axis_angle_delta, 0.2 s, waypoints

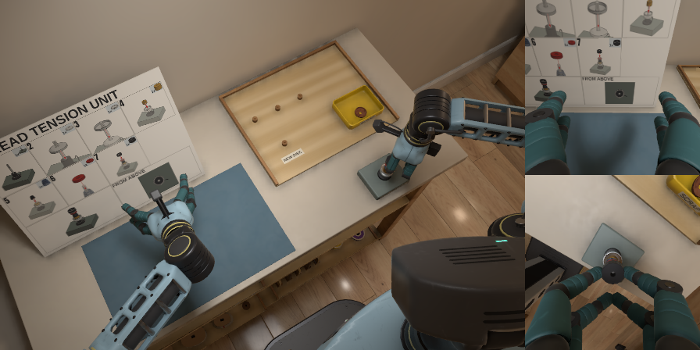R 356 -294 100, 0 0 -100, 56 -83 0, 22, tips 18 -18 131, 19 20 131, -19 5 127, -19 -6 127. L 531 222 151, 82 1 -57, 0 -100 0, 112, tips 19 66 131, 19 -66 131, -19 -66 131, -19 66 131. Base. Camera 109 214 1062, 36 -21 -91, -50 -86 0

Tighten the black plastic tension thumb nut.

right position: -0.2 1.7 0.0; rotation: 0.01 0.00 -1.00 51.9; gripper: 0.7; thumb: 0.0 1.5 -0.5; index: 0.0 -2.5 -1.1; middle: 0.0 -1.0 -0.5; ring: 0.0 1.0 -0.5
left position: 0.0 0.0 0.0
base: 0.0 0.0 0.0
